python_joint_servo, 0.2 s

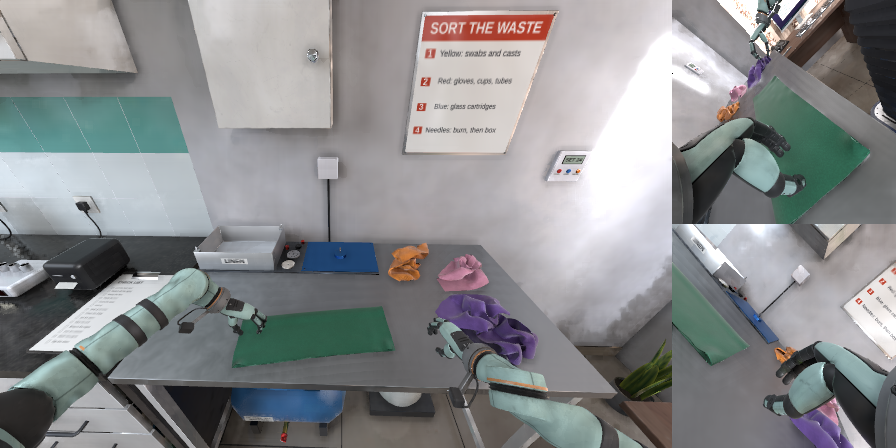R joints 10 56 -30 127 20 -57 69, 450 -234 77, 42 8 -90, 88 18 43, 26, tips 13 20 105, 18 59 105, 3 59 105. L joints 39 51 -34 79 119 -83 -40, 493 253 37, 1 -3 -100, -17 98 -3, 36, tips 13 -16 104, 18 -64 105, 4 -65 105. Torso joints 334. Base. Head 2 27. Camera 108 3 600, 87 2 -50, 3 -100 0
right.servo_j([0.176, 0.981, -0.519, 2.211, 0.353, -0.993, 1.210])
right.gripper.move(0.026)
right.move_thumb(0.013, 0.020, 0.105)
right.move_index(0.018, 0.059, 0.105)
right.move_middle(0.003, 0.059, 0.105)
left.servo_j([0.681, 0.888, -0.598, 1.375, 2.084, -1.452, -0.704])
left.gripper.move(0.036)
left.move_thumb(0.013, -0.016, 0.104)
left.move_index(0.018, -0.064, 0.105)
left.move_middle(0.004, -0.065, 0.105)
torso.move(0.334)
base.move(0.000, 0.000, 0.000)
head.move(0.026, 0.473)

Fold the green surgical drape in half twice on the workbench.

right.move_thumb(0.013, 0.019, 0.104)
left.servo_j([0.676, 0.880, -0.598, 1.365, 2.076, -1.446, -0.716])
left.gripper.move(0.040)
left.move_thumb(0.013, -0.013, 0.104)
left.move_index(0.017, -0.066, 0.105)
left.move_middle(0.003, -0.066, 0.105)
